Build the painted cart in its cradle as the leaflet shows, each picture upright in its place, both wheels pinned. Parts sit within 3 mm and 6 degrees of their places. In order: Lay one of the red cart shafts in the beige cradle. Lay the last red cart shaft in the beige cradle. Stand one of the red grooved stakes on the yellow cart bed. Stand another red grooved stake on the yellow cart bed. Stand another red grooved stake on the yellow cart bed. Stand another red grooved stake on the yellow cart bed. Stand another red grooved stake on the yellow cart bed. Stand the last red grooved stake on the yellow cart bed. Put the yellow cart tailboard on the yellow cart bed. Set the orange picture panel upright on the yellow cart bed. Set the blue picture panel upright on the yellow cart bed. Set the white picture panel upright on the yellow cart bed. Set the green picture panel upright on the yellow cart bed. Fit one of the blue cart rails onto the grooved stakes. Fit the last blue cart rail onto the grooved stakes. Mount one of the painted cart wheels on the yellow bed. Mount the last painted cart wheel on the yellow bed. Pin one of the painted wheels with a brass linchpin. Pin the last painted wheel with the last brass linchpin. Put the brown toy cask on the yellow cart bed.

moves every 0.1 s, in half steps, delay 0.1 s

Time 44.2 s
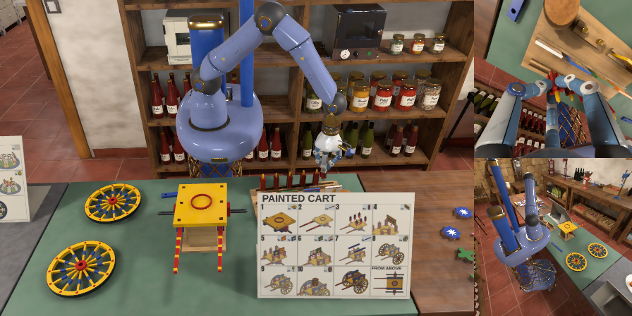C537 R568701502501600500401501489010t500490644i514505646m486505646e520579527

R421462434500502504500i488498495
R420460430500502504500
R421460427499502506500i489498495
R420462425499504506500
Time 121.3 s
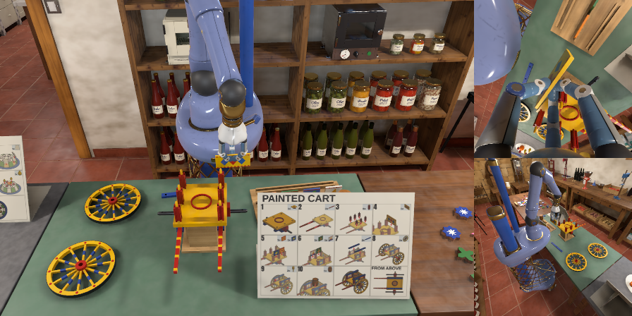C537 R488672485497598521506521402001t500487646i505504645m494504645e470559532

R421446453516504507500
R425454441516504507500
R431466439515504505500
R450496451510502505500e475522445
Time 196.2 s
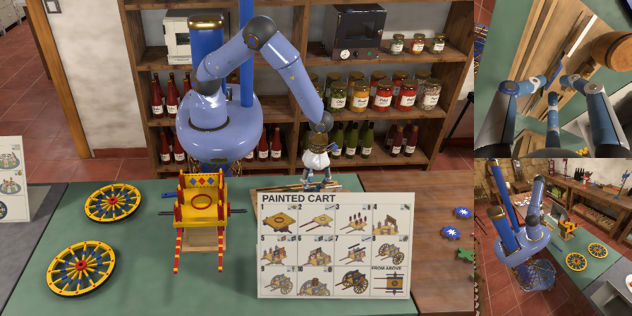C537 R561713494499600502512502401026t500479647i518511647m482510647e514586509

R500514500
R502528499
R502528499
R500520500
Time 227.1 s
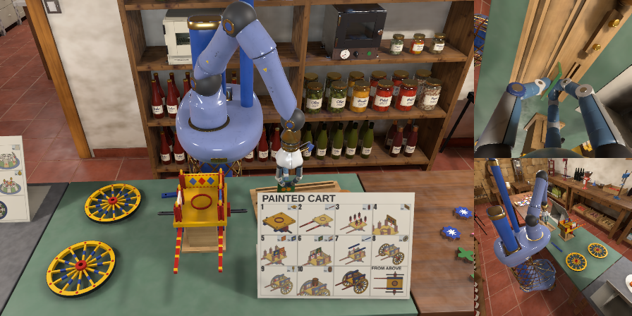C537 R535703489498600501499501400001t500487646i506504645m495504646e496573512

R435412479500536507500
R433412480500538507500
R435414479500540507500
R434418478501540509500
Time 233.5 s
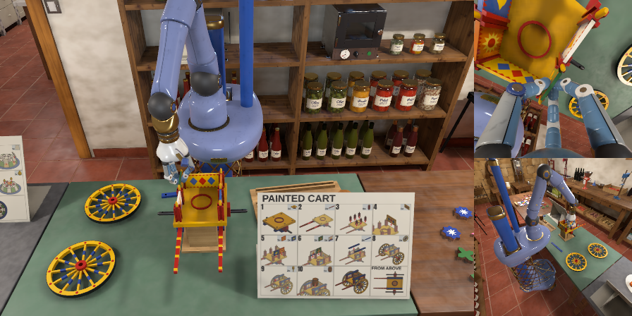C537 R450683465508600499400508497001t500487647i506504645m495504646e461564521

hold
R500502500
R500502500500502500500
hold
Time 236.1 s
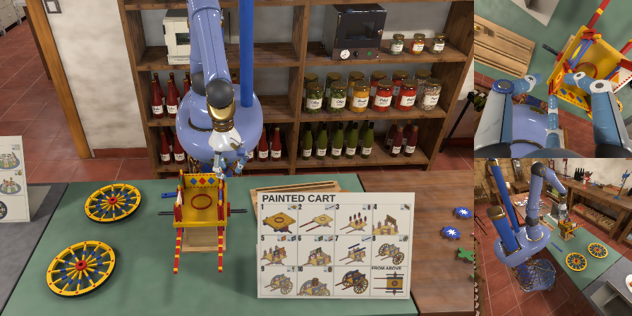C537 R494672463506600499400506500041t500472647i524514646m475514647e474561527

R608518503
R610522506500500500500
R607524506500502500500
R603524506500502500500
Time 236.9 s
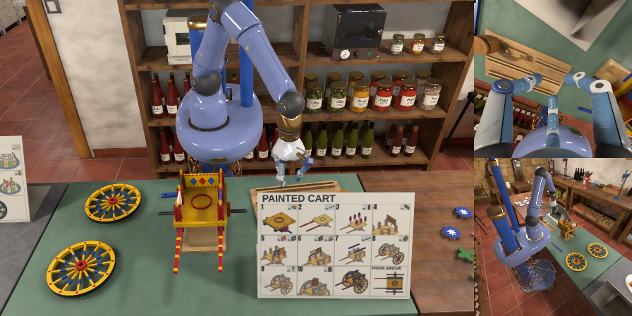C537 R539682465504600500400504502041t500472647i524514646m475514647e494571514

R597536519
R597538519500502500500
R597540522
R597542527
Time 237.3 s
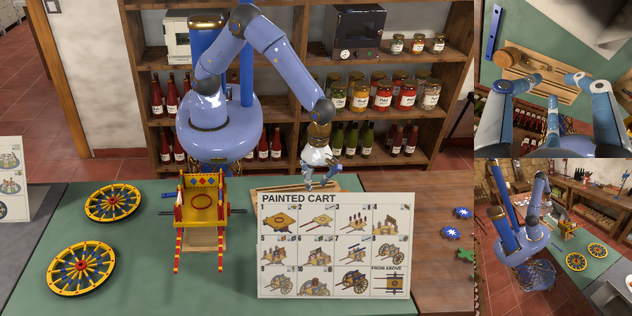C537 R560690469503600501400503503041t500472647i524514646m475514647e508581510

R597542534
R596542536500502500500
R595544535
R594544533e560566505
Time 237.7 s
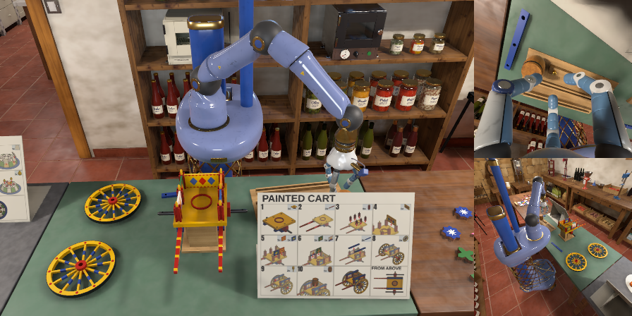C537 R581699475502600501400502504041t500472647i524514646m475514647e523593511

R593544531497502499500e559572508
R590548531
R578556527
R560562521500500500500
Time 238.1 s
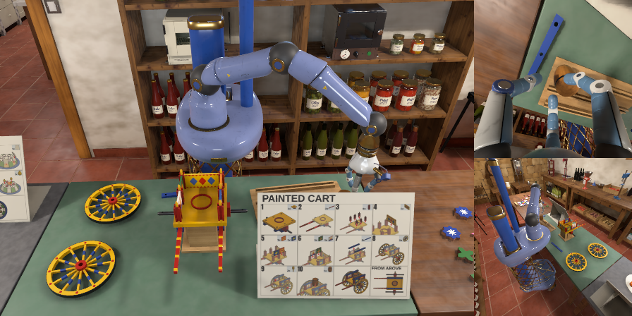C537 R601712482501600500400501505041t500472647i524514646m475514647e535610513

R537562510
R515556502
R503534498
hold
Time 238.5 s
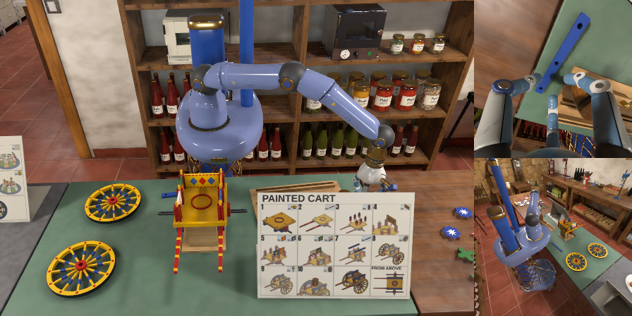C537 R605721483501600500400500505041t500472647i524514646m475514647e540622513

hold
hold
R500500500
hold
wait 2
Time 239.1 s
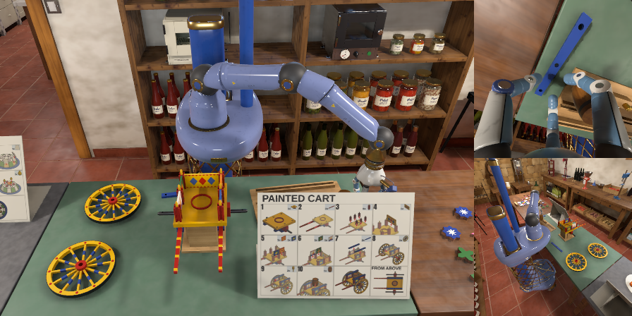C537 R605721483501600500400501505041t500472647i524514646m475514647e540622513

hold
R499518498
R499534498
R501538497
R501530497
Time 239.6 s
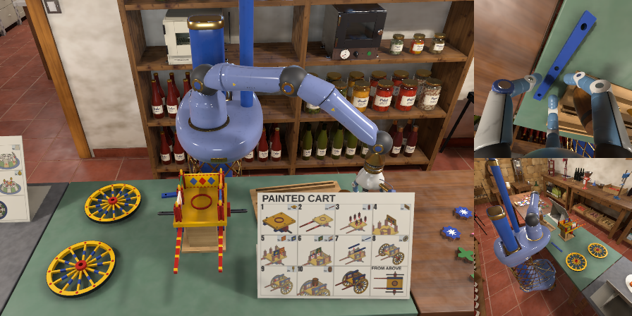C537 R605727482501600500400501505041t500472647i524514646m475514647e541626513

R501524497501500497500
R499516498
R499508498
R500502500
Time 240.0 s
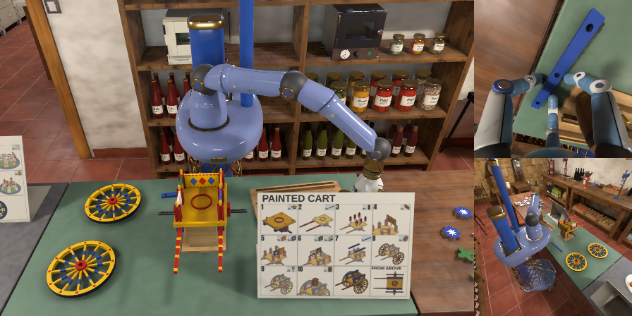C537 R605731482502600501400502505041t500472647i524514646m475514647e541629512

hold
hold
Rt500505500i496498500m504498500
R498500501
Rt500505500i496498500m504498500
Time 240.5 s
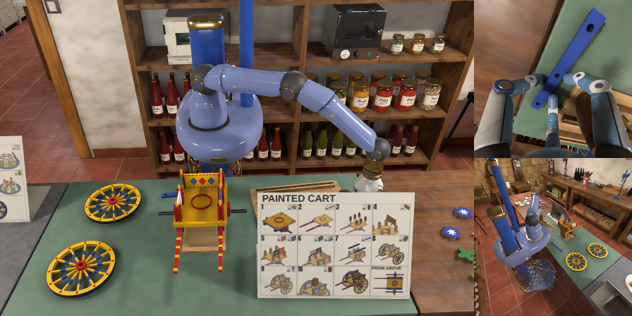C537 R605731482502600501400502505035t500475647i522513646m477513647e541628512

Rt500505500i496497500m504497500
Rt500505500m504497500
Rt500505500i496497500m504497500
Rt500500499i496497500m502499500
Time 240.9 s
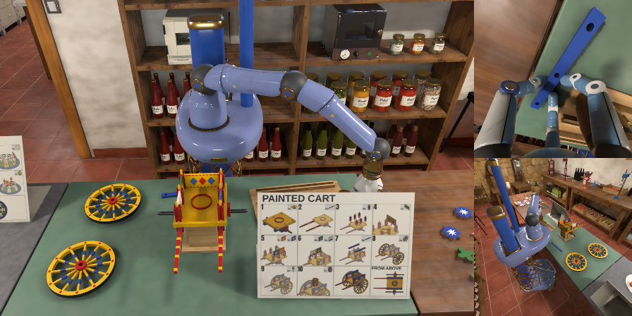C537 R605731482502600501400502505027t500479647i519511647m481511647e541628512

Rt500499500i496497500m500500499
R500500500i495497500
Rt500503499i498498499m503498499
R500502500t500507498i495497497m507496498
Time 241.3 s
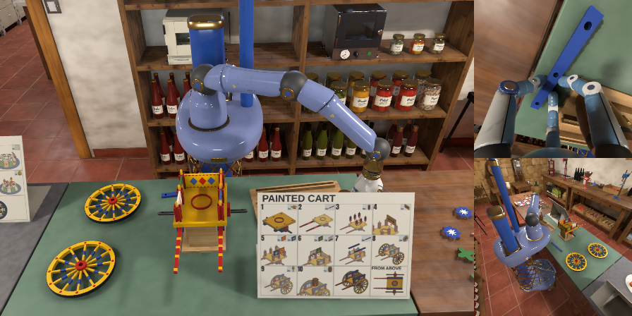C537 R605731482502600501400502505024t500478647i515509647m482511646e541628512

R500504500t500510496i492494495m511493496
R500504500t500510496i492494495m510493495
Rt500510496i494493496m506493496
R497504499i497493498m502494498
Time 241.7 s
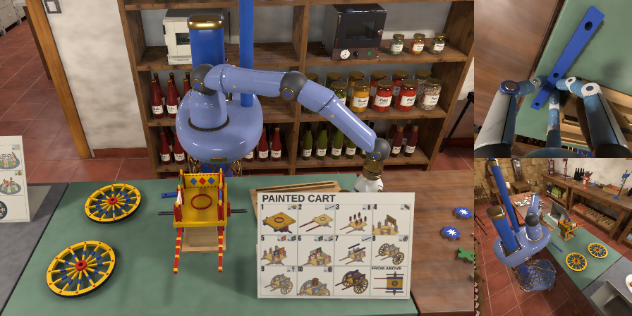C537 R605731482502600501400502505015t500480646i509509644m491509644e541629512

R496506500i499493498m500494499
R496498500m499493499
R496488500i500492498
R500474500
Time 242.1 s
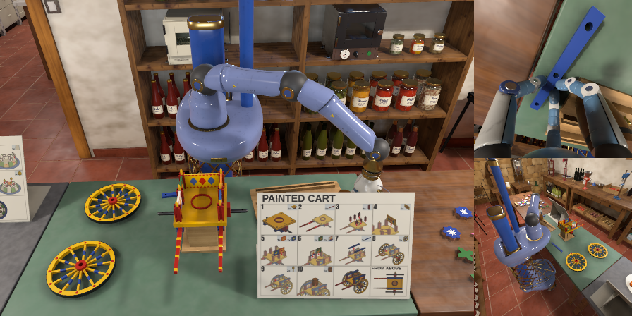C537 R605730482502600501400502505015t500479647i509508644m490508644e541627512

R501462502i496495497m505495497
R501468502
R500484500
hold
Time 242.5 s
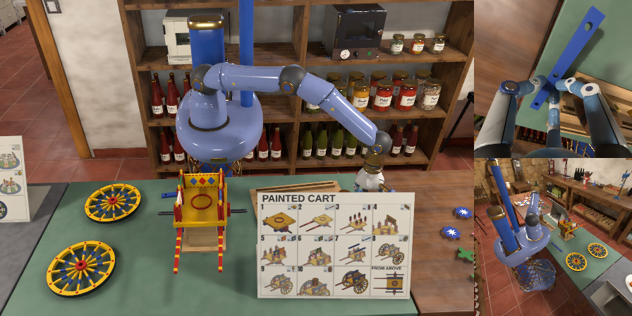C537 R605725482502600501400502505014t500479647i509509644m491509644e540623513

hold
hold
R499470498
R495442496
R475420494
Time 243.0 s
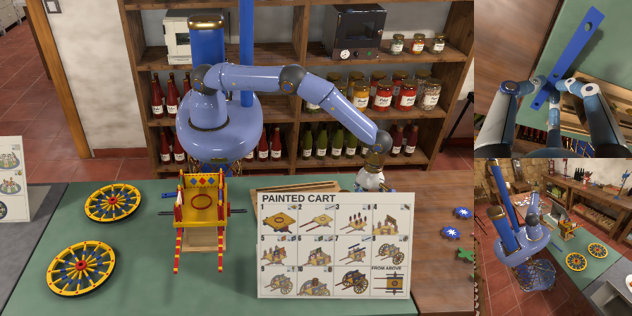C537 R605720482502600500400502505014t500479647i509509644m491509644e539619513

R455414493
R437412494500498500500
R427416496500498500500e437400497
R425416497
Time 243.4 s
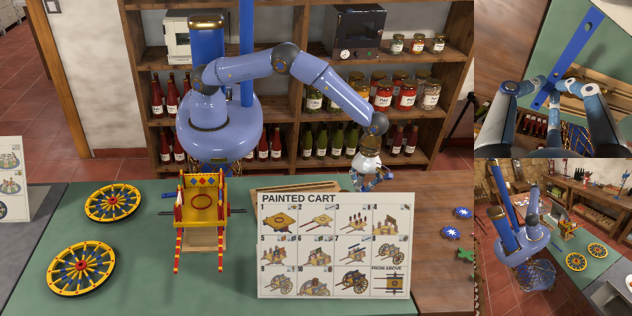C537 R595703481503600500400503504014t500479647i508509643m492509643e529598513

R427414496502500499500
R427416494502498499500
R425418490
R425422486502498499500
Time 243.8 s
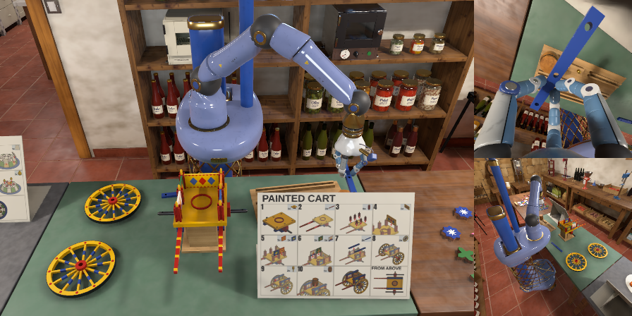C537 R577683480505600500400505503014t500479647i508509643m492509643e514581516

R424424481
R425424474502498499500i497494498m502494498
R427428466
R426438454502498499500
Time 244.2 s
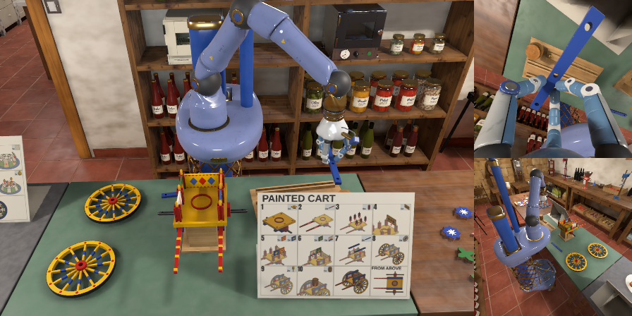C537 R563669476507600500400507502014t500479647i508508644m492508643e500570520

R424448444501498497500
R425462429501498497500
R430476419501498497500
R440488415501498497500
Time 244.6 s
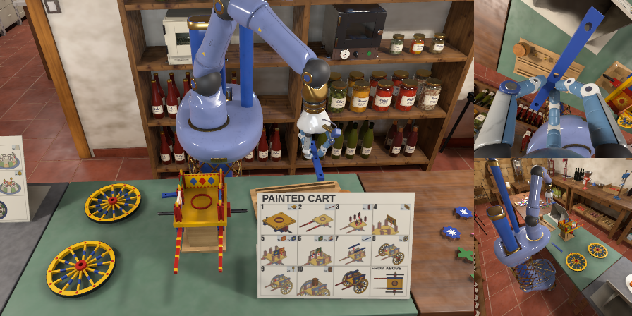C537 R547659464510600500400510501014t500479647i508508644m492508643e491568519

R450494416501498497500
R461502427499498498500
R474506440
R486504466499500498500
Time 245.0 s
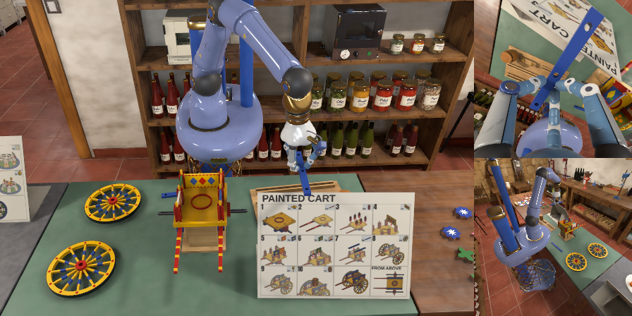C537 R537658447511599501401511499014t500479647i508508644m492508643e489571511

R495502489
hold
hold
B499498500
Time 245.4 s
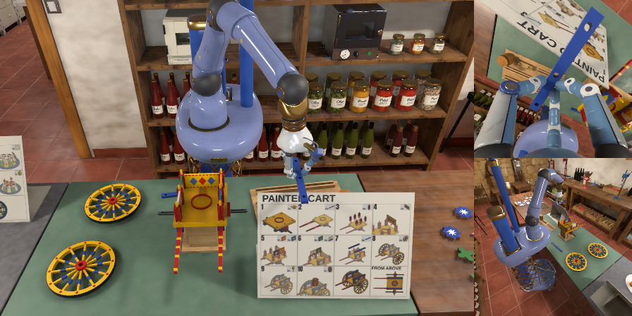C537 R536659445512599501401512499014t500479647i508508644m492508643e489572510

R500498500 B497492499
B494483499
B491475500
B489467500
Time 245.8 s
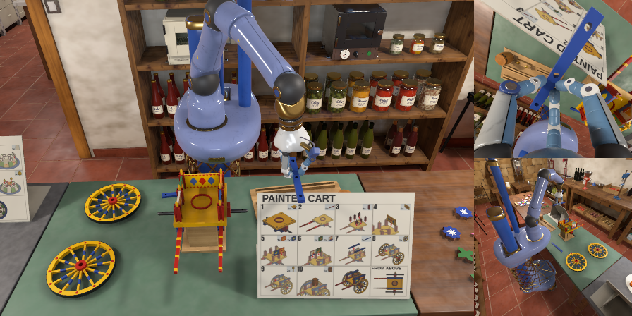C537 R529659447512599501401512500014t500479647i508508644m492508643e482572513

B487461500
B485456500
B483453500
B482451500
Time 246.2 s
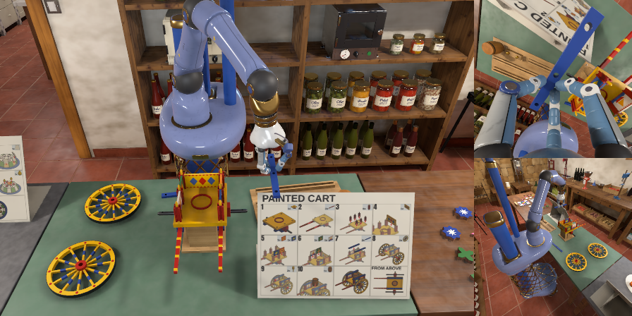C537 R511659452512599501401512500014t500479647i508508644m492508643e464572518

B483451500
B484453500
B485456500
B486462500
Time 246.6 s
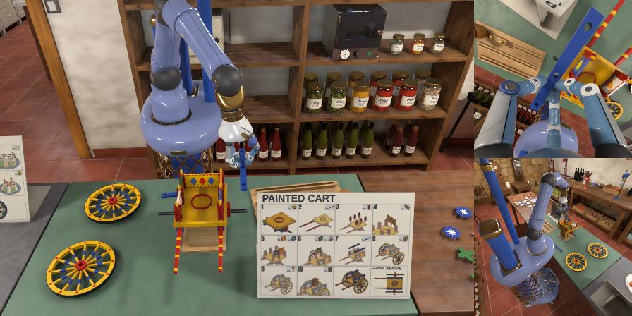C537 R493659458512599501401512500014t500479647i508508644m492508643e444572525

B489469500
B492477500
B495485500
hold
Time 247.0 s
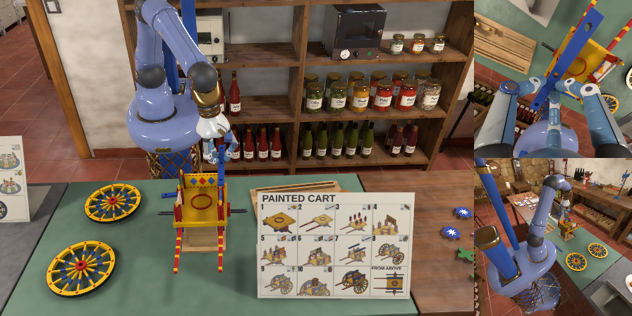C537 R481659462512599500401512500014t500479647i508508644m492508643e434572528

hold
hold
hold
R498502501
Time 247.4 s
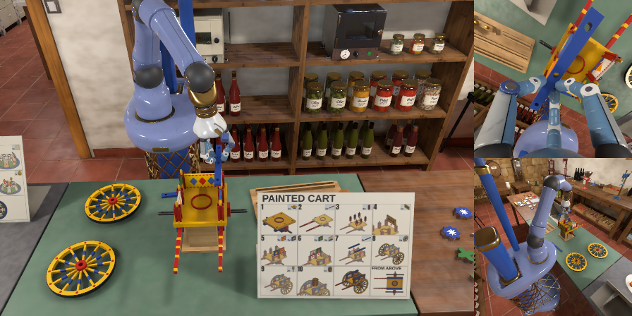C537 R480659463512599500401512500014t500479647i508508644m492508643e433572529

R503516501
R504532500
R504548500
R504558500
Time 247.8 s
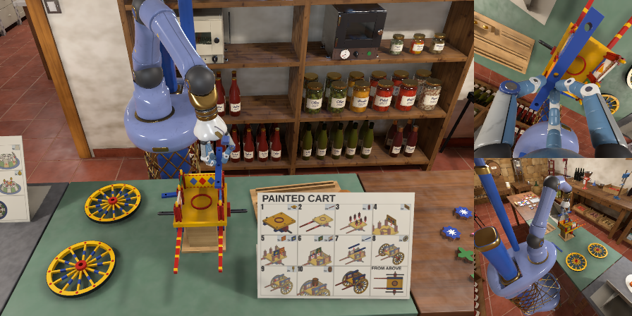C537 R481663462512599501401512500013t500479647i508508644m492508643e435573527

R504552500
R503540501
R500522500
R500508500
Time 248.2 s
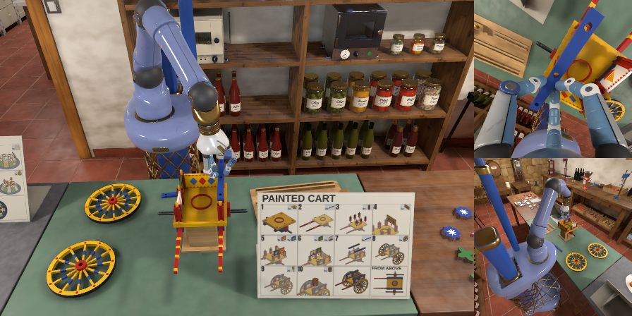C537 R482674462512599501401512500013t500479647i508508644m492508643e436576524

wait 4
R498498501
hold
hold
hold
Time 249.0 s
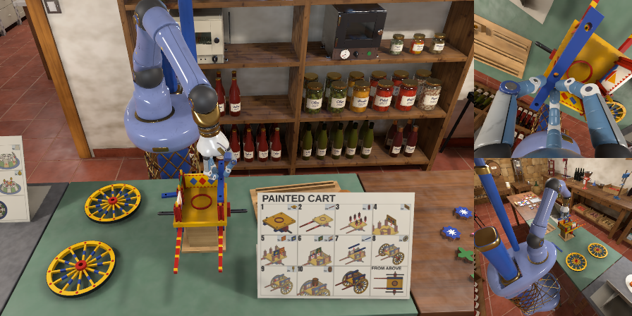C537 R482674462512599500401512500013t500479647i508508644m492508643e436576524

R497502499497498499500
R497504499496498500500
R497504499
R498504501
R497504499
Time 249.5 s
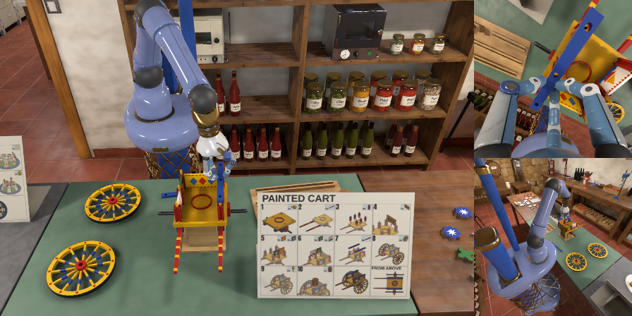C537 R481675462512599499401512499013t500479647i508508644m492508643e436575524

R499502498
R499502498
R498504501
R498504501
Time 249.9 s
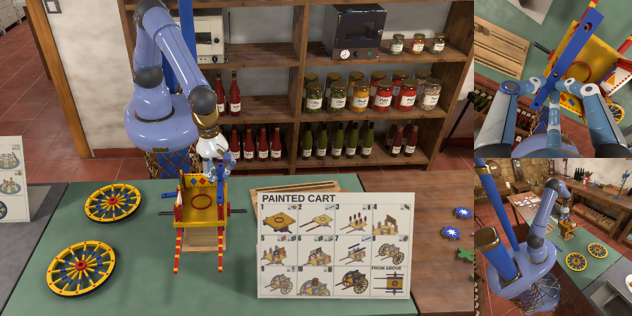C537 R481676462512599499401512499013t500479647i508508644m492508643e436576524

R498504501
R500508500
R501510502
R501510502
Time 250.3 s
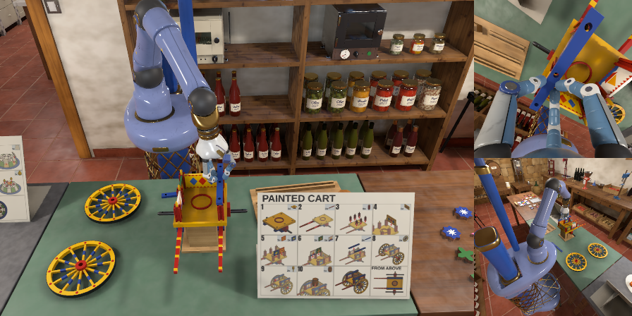C537 R481677462512599499401512499013t500479647i508508644m492508643e436576524

R498510501
R498510501
R500510500
hold
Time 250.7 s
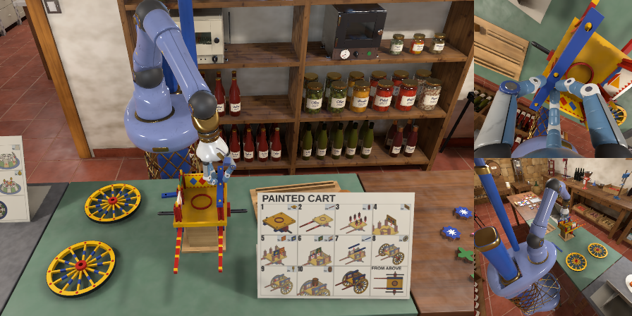C537 R481679462512599499401512499013t500479647i508508644m492508643e437577523

hold
hold
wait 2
Rt500509496i499496498m501496498
Rt500502498i506500501m494500501
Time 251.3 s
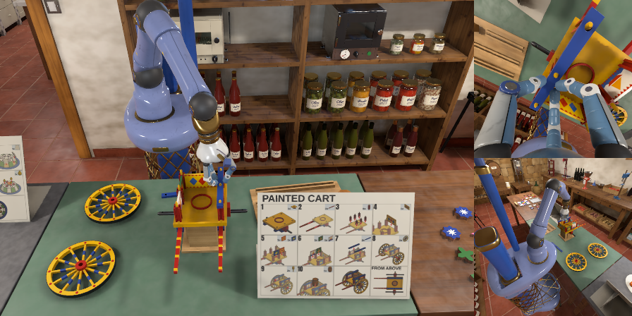C537 R481680462512599499401512499014t500479647i508509644m492509643e437577523

Rt500495500i513504503m487504503
Rt500493500i516505503m485505503
Rt500493500i515505502m486505502
Rt500496500i508503501m493503501
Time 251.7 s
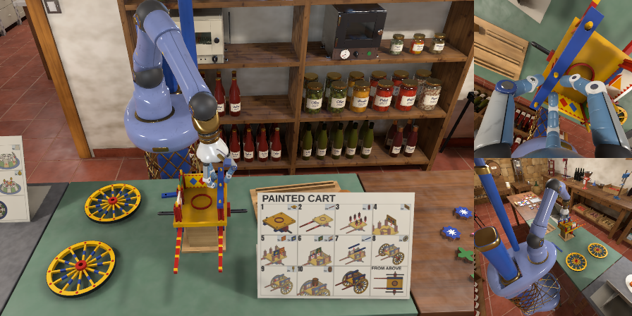C537 R481680462512599499401512499039t500472647i524513646m477513646e437577523

Rt500499500i502501500
hold
hold
Rm501500500
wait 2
R498472504499498498500m499500500
R494448509498496501500m499500500
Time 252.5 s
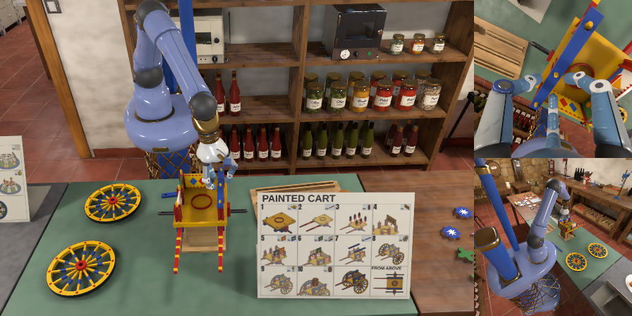C537 R481678463512599498401512498040t500472647i525514646m476514646e436576524

R481448531498484501500
R470468550498472501500
R461492562498466504500
R456508565498464504500
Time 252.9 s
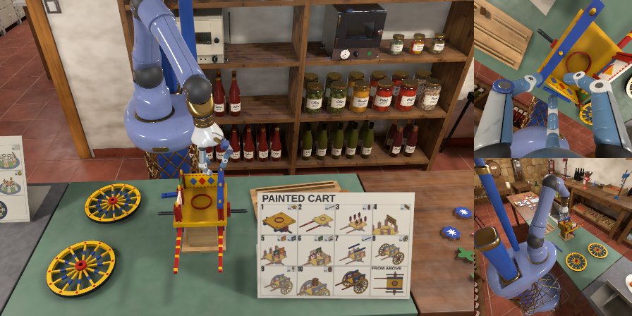C537 R475671472511599498402511481041t500472647i525514646m475514646e431569533

R458514562499462503500
R458516557499462503500
R459518554499462506500
R460522553499462506500
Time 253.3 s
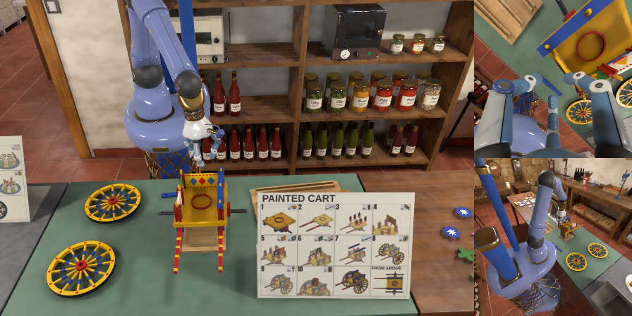C537 R467674485509600499411508454041t500472647i525514646m475514646e426564541

R463524549499462503500
R466526547499462503500
R471528544499464503500
R475530539500464504500
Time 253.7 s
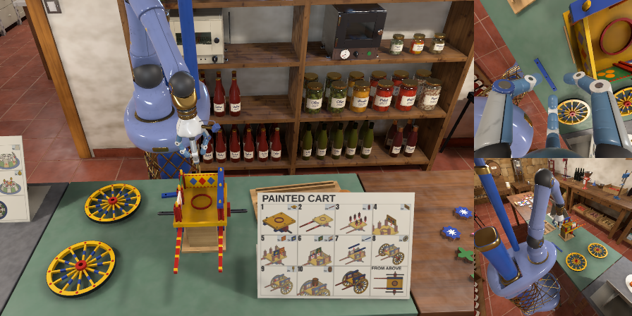C537 R459681496507600500430505429041t500472647i525514646m475514646e423562545

R478532533499462503500
R480534529499462503500
R483538525498462504500
R486540523498462504500
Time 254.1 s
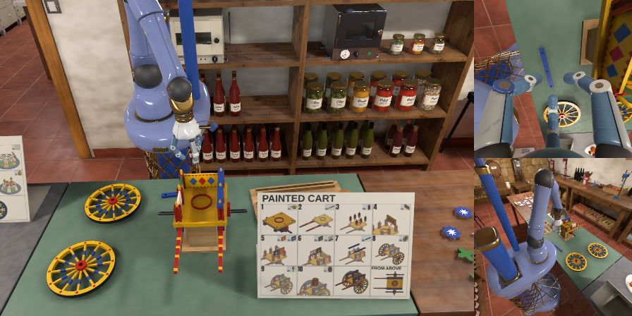C537 R456688502505600501449503414041t500472647i525514646m475514646e423562544

R486544518499464503500
R486548516499464503500
R489550512499462503500
R494552509499462503500
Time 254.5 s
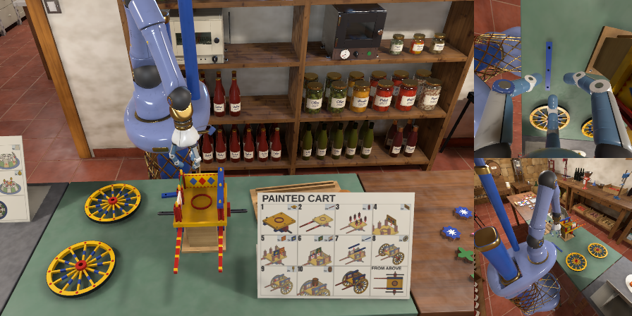C537 R453698505502600501475502403041t500472647i525514646m475514646e425565537

R494554506499462503500
R494556506499464503500
R494556506499464503500
R496558505501466502500
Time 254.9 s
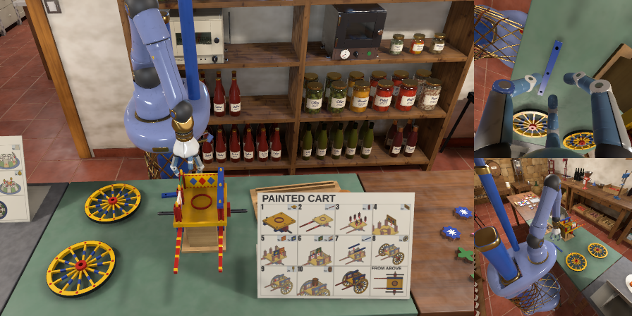C537 R452710506500600502502502400041t500472647i525514646m475514646e430572527

R497558502500478500500
R497554502498490501500
R498532501498496501500
R500510500
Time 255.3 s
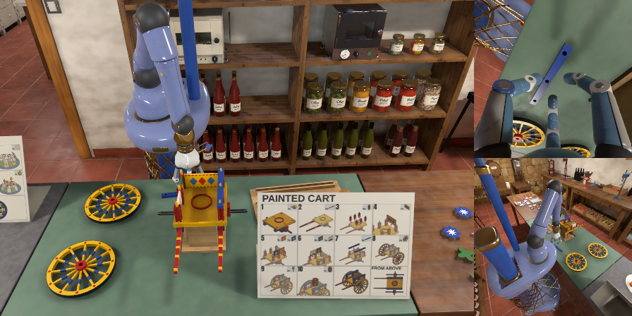C537 R452721507499600502514502401041t500472647i525514646m475514646e438579521

hold
hold
R499520498
R496538498
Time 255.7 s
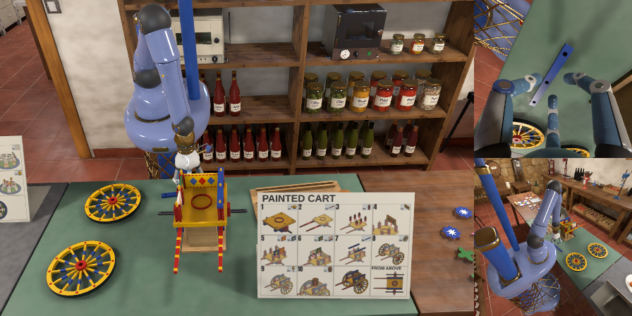C537 R451722507499600502513502401041t500472647i525514646m475514646e439580520

R498540497
R500532500
R498524501
R499516498
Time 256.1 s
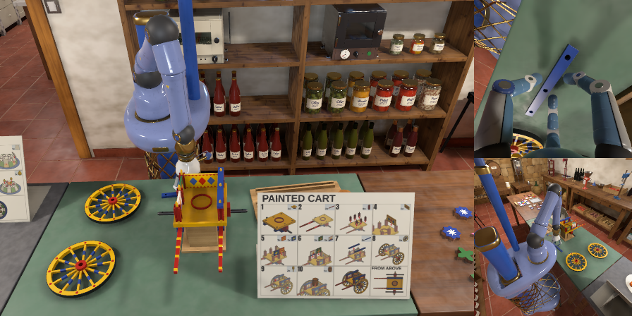C537 R451730507499600502513502401041t500472647i525514646m475514646e444587516

R499508498
hold
R500500500
hold
Rt500503500i498499500m502499500
